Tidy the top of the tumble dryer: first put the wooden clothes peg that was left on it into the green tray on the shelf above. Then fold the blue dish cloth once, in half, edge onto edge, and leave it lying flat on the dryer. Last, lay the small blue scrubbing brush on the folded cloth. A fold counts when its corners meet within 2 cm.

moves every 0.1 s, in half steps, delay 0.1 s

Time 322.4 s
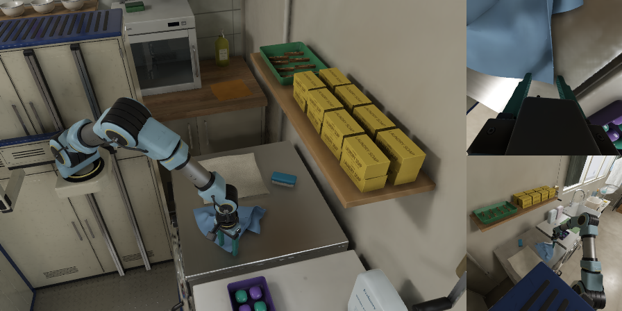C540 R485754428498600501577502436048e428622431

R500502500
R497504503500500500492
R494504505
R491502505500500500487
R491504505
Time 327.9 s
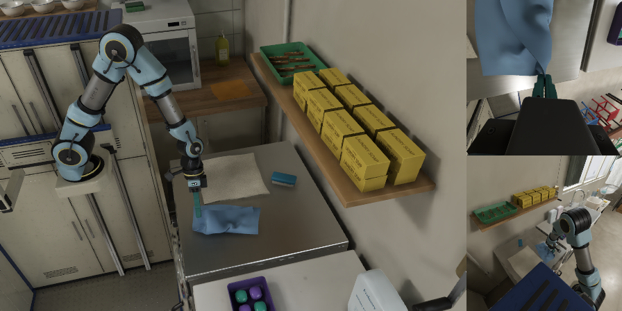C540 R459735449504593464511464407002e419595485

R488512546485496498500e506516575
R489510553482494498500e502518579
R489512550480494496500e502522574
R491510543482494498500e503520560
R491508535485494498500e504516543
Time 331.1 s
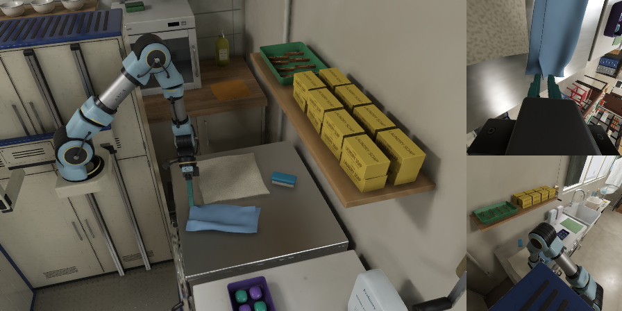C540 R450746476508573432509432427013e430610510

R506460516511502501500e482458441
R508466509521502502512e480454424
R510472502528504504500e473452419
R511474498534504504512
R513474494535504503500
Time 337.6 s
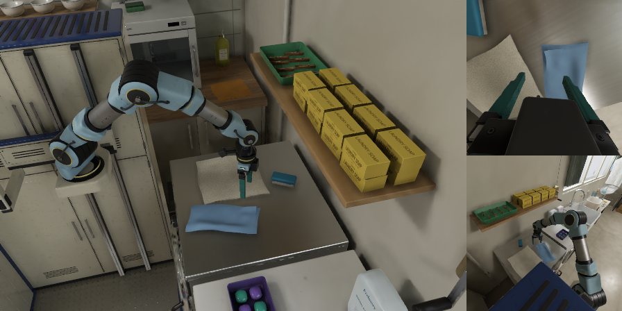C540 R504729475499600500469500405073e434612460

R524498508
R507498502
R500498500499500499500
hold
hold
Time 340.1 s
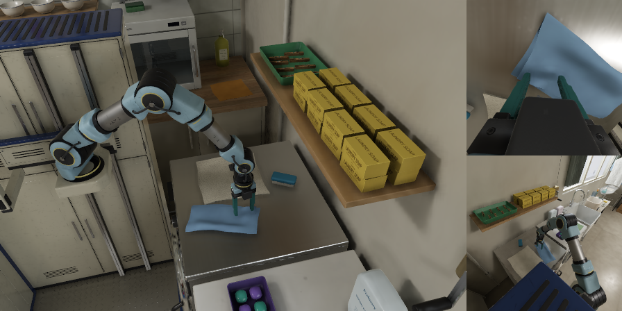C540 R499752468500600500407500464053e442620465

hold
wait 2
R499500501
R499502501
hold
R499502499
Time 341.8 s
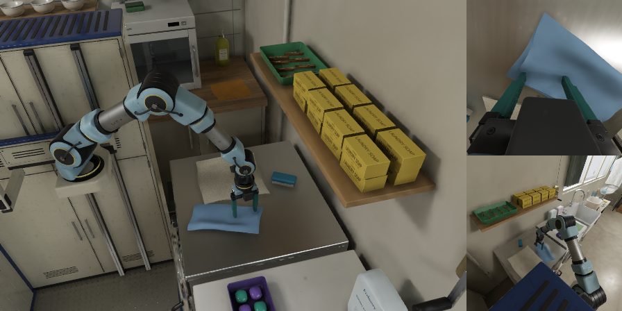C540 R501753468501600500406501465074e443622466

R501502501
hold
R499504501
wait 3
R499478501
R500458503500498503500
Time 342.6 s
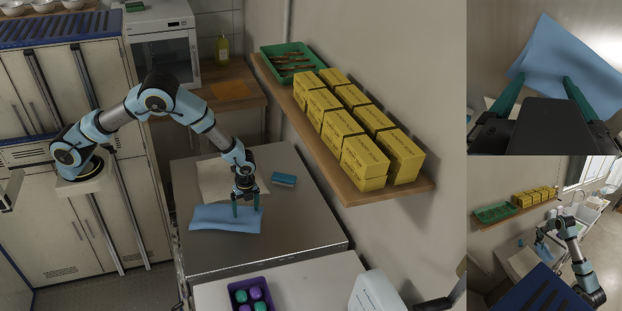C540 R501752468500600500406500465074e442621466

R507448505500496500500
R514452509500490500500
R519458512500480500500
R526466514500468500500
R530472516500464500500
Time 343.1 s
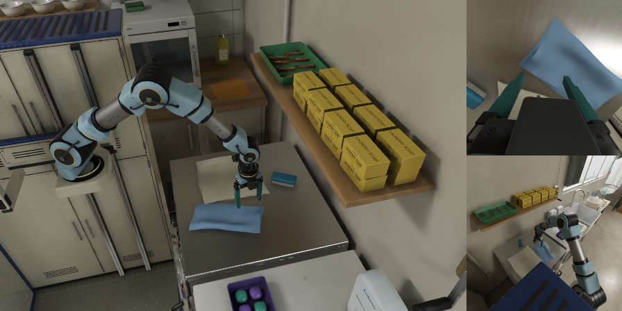C540 R505741470500600500411500454074e440617466

R532476520500464500500
R534478520500462500500
R534478520500462500497
R533478519500464500500
R530478518501468499500
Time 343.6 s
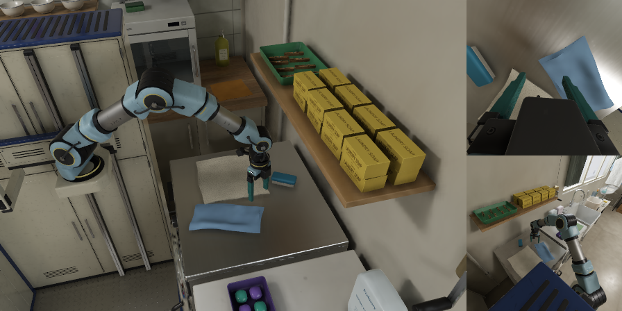C540 R514735475500600500433500426071e442620466

R519486512501480499500
hold
hold
hold
R510500518497496494500
R526500538495490488500
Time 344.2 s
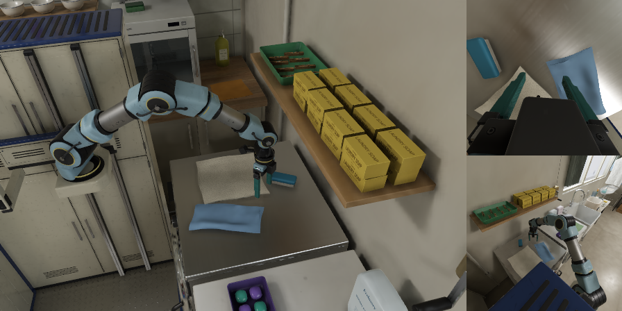C540 R519733479502600500443501418071e443622467

R540500559490486482500
R546502569488484478500
R551504580488480475500
R553508576487480474500e510516561
R548514570488482475500e510520559
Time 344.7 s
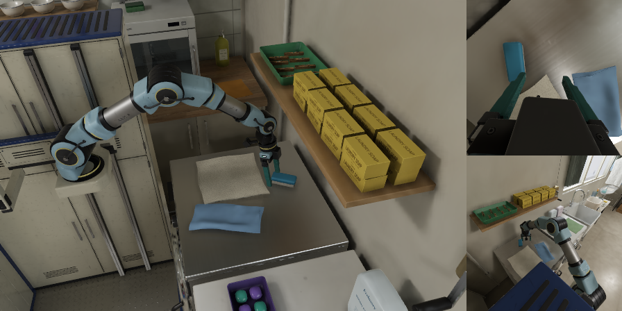C540 R532734497522597491458501409071e446624483

R540520559491484478500
R532516547494488484500
R521514535495492488500
R510506518496496493500
hold
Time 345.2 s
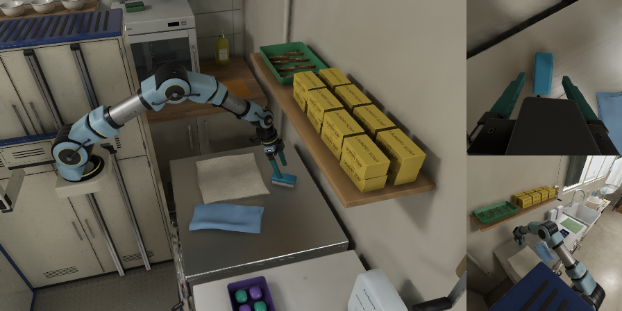C540 R540739508535593488467500406071e448629493

R500498500
hold
R499502499
R506514497
R510530496
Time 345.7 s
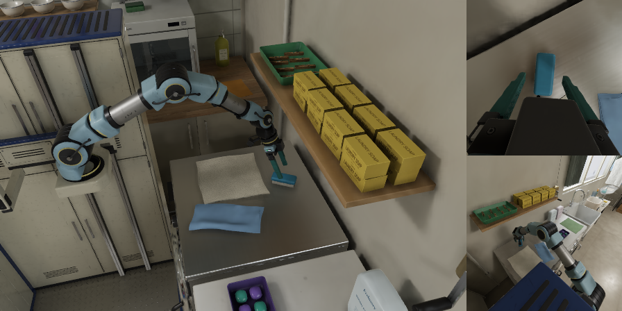C540 R541740508535593487467500406071e448630494

R509540498
R504540499500500500497
R501534499
R500526497
R499512499
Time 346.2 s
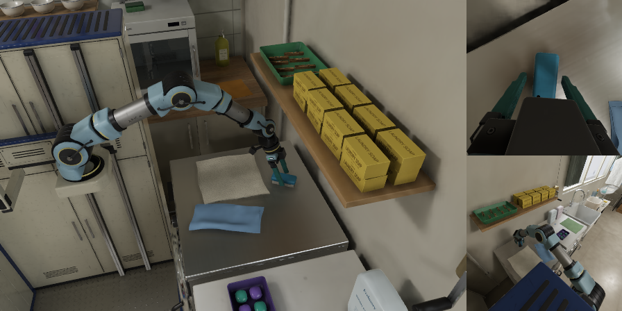C540 R543750508535593487467500406068e452638495

hold
hold
R500500500500500500460
R500500500500500500460
R497498500500500500460
R497496500500500500460
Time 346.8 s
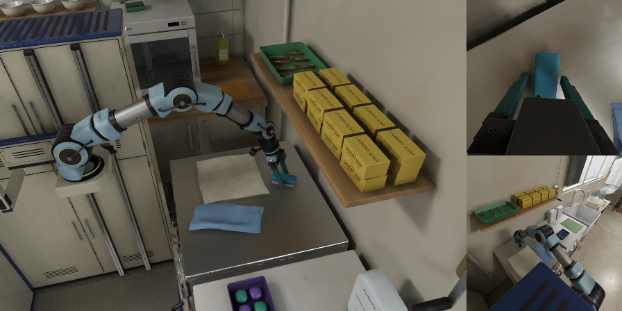C540 R543751508535593487467500406054e452638495

R500498500500500500460
R500498500501500499490
R499498499500500500490
R499498499500500500490
hold
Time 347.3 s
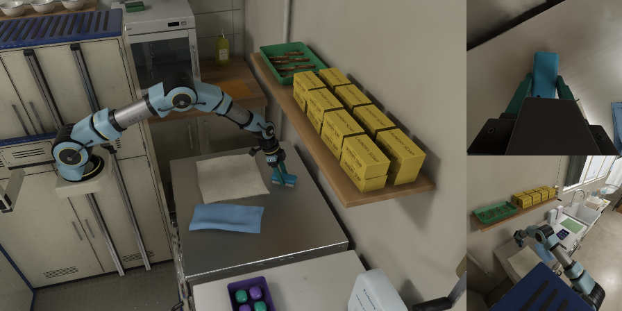C540 R542750508535593487467500406044e452638495

hold
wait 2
R492478494
R481456485
R466438471500498500500
R450436459
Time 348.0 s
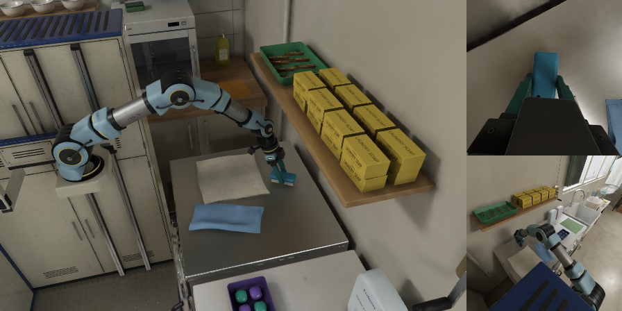C540 R541746507535593488467500406044e450633494

R435450446500498500500
R422470435
R417484429500498500500
R416488431
R416492431499498501500
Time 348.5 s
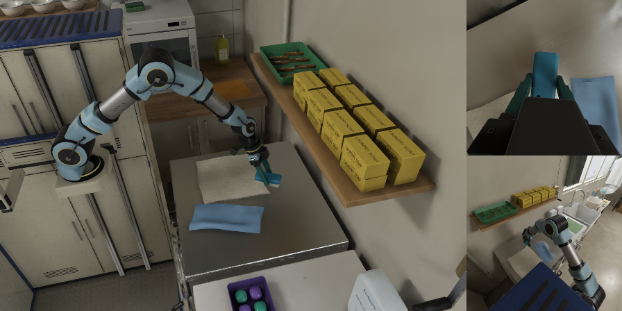C540 R520735490536592489469500405044e435610486

R416492431
R416492431500498503500
R416492431
R420500432500498500500
R426512440500498500500
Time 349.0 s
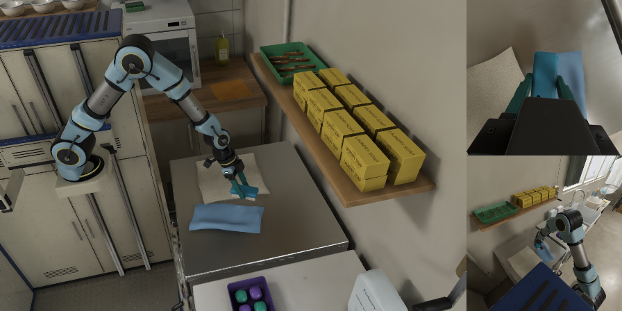C540 R499734474536593489471500404044e426601482

R446532455
R466548471
R481548485
R489534491e527528535
R493518495e514516525
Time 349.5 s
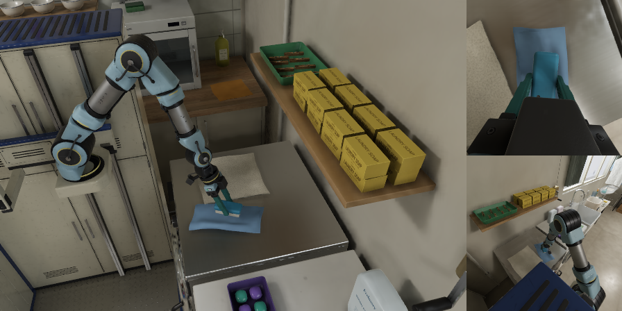C540 R486743463536593490471500404044e428603485

Re505506512
hold
hold
hold
R500502500
R500508500
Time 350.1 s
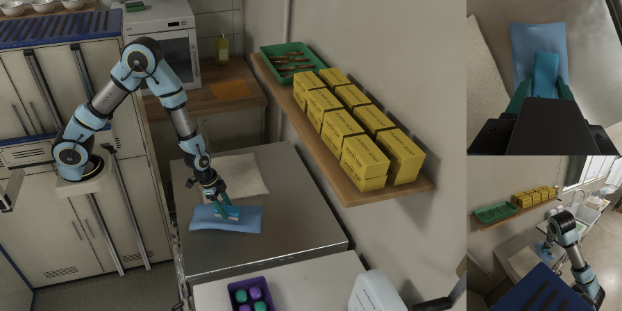C540 R485745463536593490471500404044e430605488

R500510500
R500510500
R497510500
R497510500
R500508500
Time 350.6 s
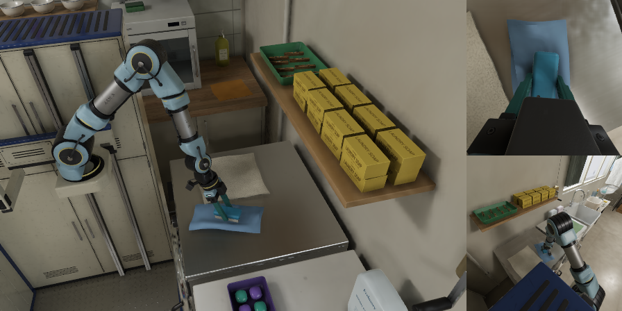C540 R485749463536593490471500404044e433608490

R500508500
R499510499
R499510499
R497498500
hold
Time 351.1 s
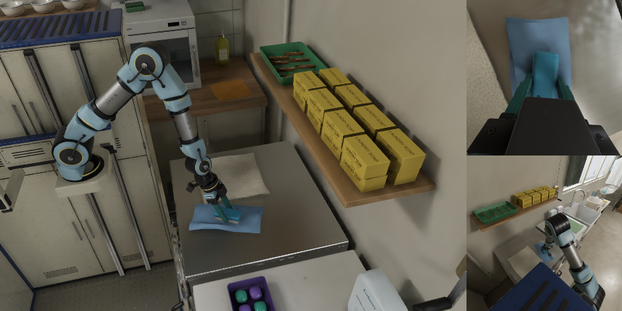C540 R485750463536593490471501404044e434609491

hold
hold
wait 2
R500498500
R500498500500500500522
hold
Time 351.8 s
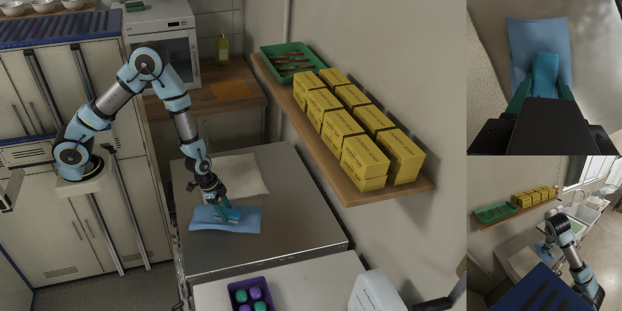C540 R485750463536593490471500404044e434609491

hold
hold
hold
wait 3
R499480499
R499460499
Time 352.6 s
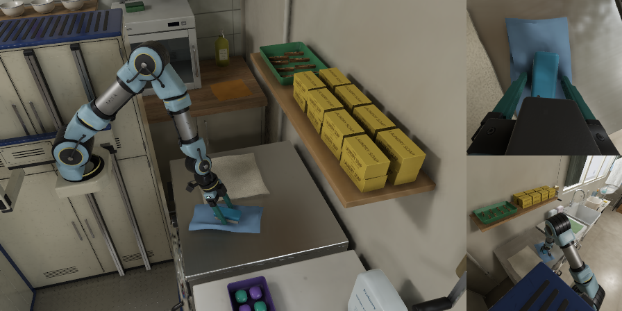C540 R485750463535593490471500404066e434609491

R496440498
R491434502500500500504
R489442502503500506500
R487458504504500513500
R489460499505500514500e462480405
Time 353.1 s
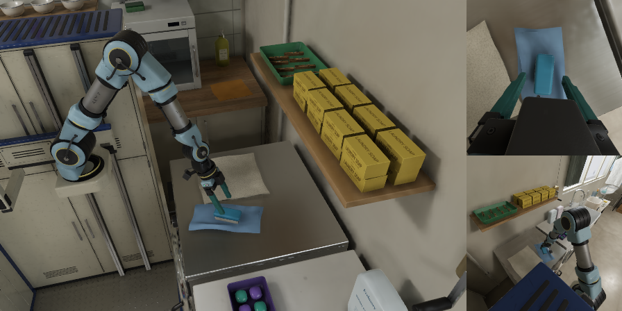C540 R483734463532594490471500404070e420596473

R484458503505500517505e463484420
R476446503507500523500e458486424
R469438504509500527503e458486436
R467438505509498527500
R471446507509498524500
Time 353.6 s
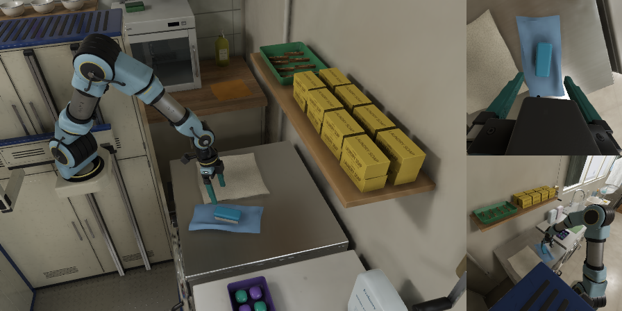C540 R477721464514599495471499404078e411592458

R476458506508500520500
R481470503506500516500
R491484502
hold
R500498500
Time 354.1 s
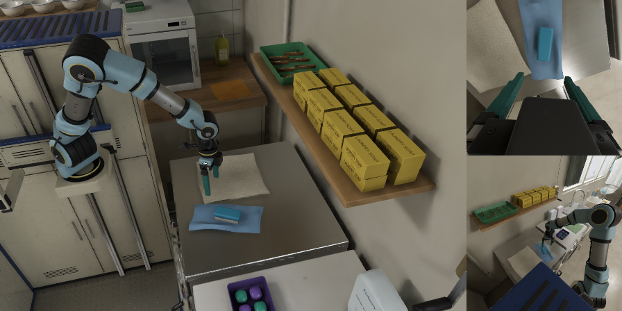C540 R472713465500600500472500404078e406591454

hold
hold
hold
hold
hold
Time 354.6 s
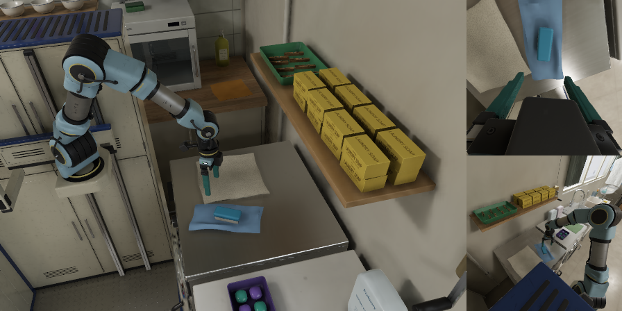C540 R472713465500600500472500404078e406591454

hold
hold
hold
hold
hold
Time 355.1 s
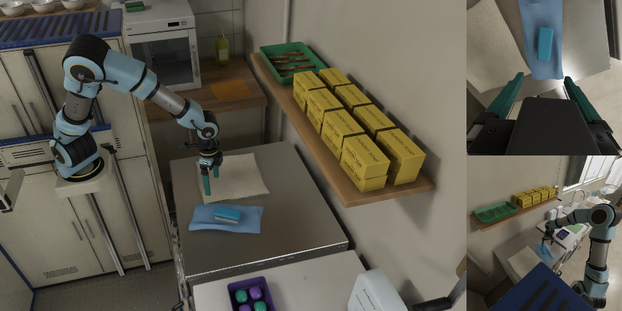C540 R472713465500600500472500404078e406591454

done
